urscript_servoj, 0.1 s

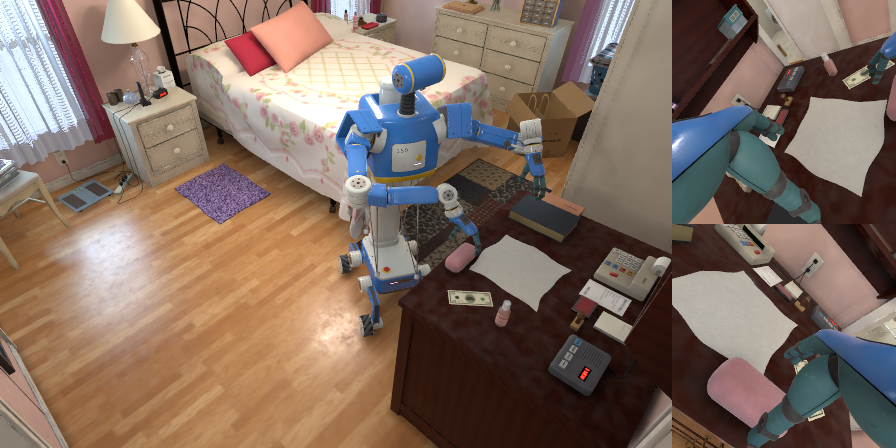R joints 76 35 -68 98 -125 67 -130, 584 66 934, 0 0 -100, 85 52 0, 96, tips 15 -12 123, 21 106 124, 4 106 125. L joints 32 70 6 120 68 -100 34, 508 342 1091, 0 0 -100, -100 0 0, 96, tips 15 12 123, 21 -106 124, 4 -106 125. Torso joints 569. Base. Camera 1683 -674 2121, -74 16 -66, 23 97 -2
servoj([1.3248, 0.6083, -1.1848, 1.7091, -2.1796, 1.1654, -2.2684]) # right
rq_move(0) # right
set_thumb([0.015, -0.012, 0.123]) # right
set_index([0.021, 0.106, 0.124]) # right
set_middle([0.004, 0.106, 0.125]) # right
servoj([0.5502, 1.2139, 0.0977, 2.0950, 1.1950, -1.7509, 0.6016]) # left
rq_move(0) # left
set_thumb([0.015, 0.012, 0.123]) # left
set_index([0.021, -0.106, 0.124]) # left
set_middle([0.004, -0.106, 0.125]) # left
set_torso([0.569])
set_base([0.000, 0.000, 0.0000])

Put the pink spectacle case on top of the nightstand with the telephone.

servoj([1.3134, 0.6077, -1.1921, 1.7107, -2.1965, 1.1546, -2.2600]) # right
set_base([0.000, 0.000, 0.0001])
